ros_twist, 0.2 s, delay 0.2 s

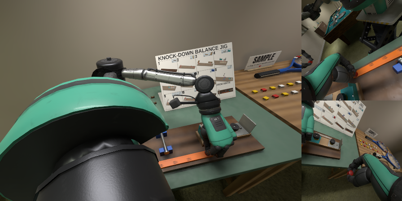R 462 7 136, 0 1 -100, 67 74 1, 10, tips 15 33 124, 24 57 126, 6 59 125, -10 41 61, -21 40 55. L 302 182 61, 0 0 -100, 17 98 0, 0, tips 15 -46 123, 21 -52 126, 7 -47 124, -10 -41 56, -22 -41 51. Base. Head 66 36. Camera 95 80 442, 24 74 -63, 91 -41 -13

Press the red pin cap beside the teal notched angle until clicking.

right_twist: {linear: {x: 0.000, y: 0.000, z: 0.000}, angular: {x: 0.00, y: 0.00, z: 0.00}}
right_gripper: {position: 0.000}
right_thumb: {thumb_x: 0.000, thumb_y: 0.000, thumb_z: 0.000}
right_index: {index_x: 0.000, index_y: 0.000, index_z: 0.000}
right_middle: {middle_x: 0.000, middle_y: 0.000, middle_z: 0.000}
right_ring: {ring_x: 0.000, ring_y: 0.000, ring_z: 0.000}
right_little: {little_x: 0.000, little_y: 0.000, little_z: 0.000}
left_twist: {linear: {x: -0.001, y: 0.000, z: -0.010}, angular: {x: 0.00, y: 0.00, z: 0.00}}
left_gripper: {position: 0.000}
left_thumb: {thumb_x: 0.000, thumb_y: 0.000, thumb_z: 0.000}
left_index: {index_x: 0.000, index_y: 0.000, index_z: 0.000}
left_middle: {middle_x: 0.000, middle_y: 0.000, middle_z: 0.000}
left_ring: {ring_x: 0.000, ring_y: 0.000, ring_z: 0.000}
left_little: {little_x: 0.000, little_y: 0.000, little_z: 0.000}
cmd_vel: {linear: {x: 0.000, y: 0.000}, angular: {z: 0.00}}
head: {pan: 0.00, tilt: 0.00}
